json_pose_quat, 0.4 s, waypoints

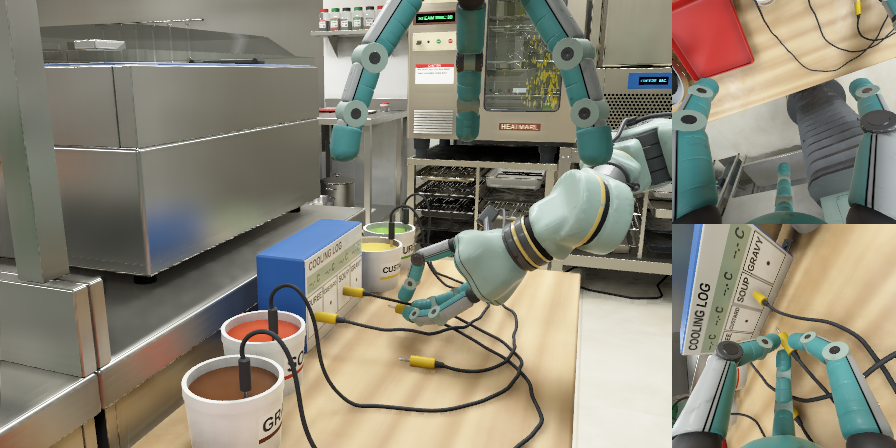R 578 -278 45, 78 -22 -58, -56 16 -82, 11, tips 0 -13 146, 12 7 147, -12 6 147. L 519 44 288, 0 0 -100, 0 -100 0, 142, tips 0 82 147, 71 -41 147, -71 -41 147. Camera 514 453 328, 21 -95 -24, -98 -22 -1
{"right": {"position": [0.578, -0.278, 0.045], "rotation": [0.276, -0.536, 0.708, -0.367], "gripper": 0.011, "thumb": [0.000, -0.013, 0.146], "index": [0.012, 0.007, 0.147], "middle": [-0.012, 0.006, 0.147]}, "left": {"position": [0.519, 0.044, 0.288], "rotation": [0.001, -1.000, 0.000, 0.001], "gripper": 0.142, "thumb": [0.000, 0.082, 0.147], "index": [0.071, -0.041, 0.147], "middle": [-0.071, -0.041, 0.147]}}

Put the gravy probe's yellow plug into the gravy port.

{"right": {"position": [0.589, -0.301, 0.070], "rotation": [0.273, -0.533, 0.711, -0.367], "gripper": 0.000, "index": [0.005, 0.006, 0.145], "middle": [-0.006, 0.006, 0.145]}, "left": {"position": [0.519, 0.045, 0.289], "rotation": [0.000, -1.000, 0.000, 0.001]}}
